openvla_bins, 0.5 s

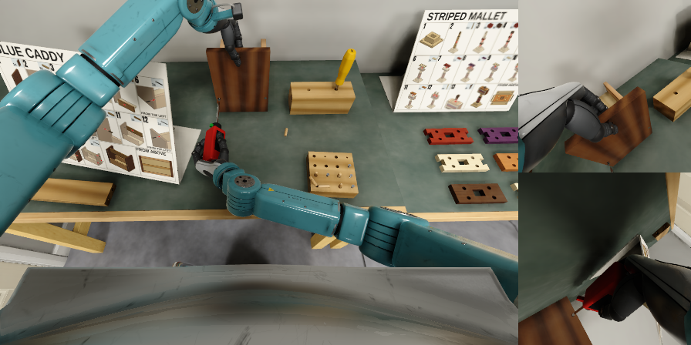R -122 -82 619, 0 -82 57, -91 24 34, 34, tips 0 24 122, 23 70 125, 5 76 127. L -55 -302 585, 26 49 83, -11 87 -48, 10, tips 17 -30 125, 20 -56 124, 4 -55 123. Base. Head 0 62. Camera 1364, 0 -47 -88

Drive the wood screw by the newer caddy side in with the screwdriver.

128 125 129 128 128 128 50 128 128 128 128 128 128 128 128 128 128 128 128 128 128 128 1 128 128 128 128 128 128 128 128 128 128 128 128 128 128
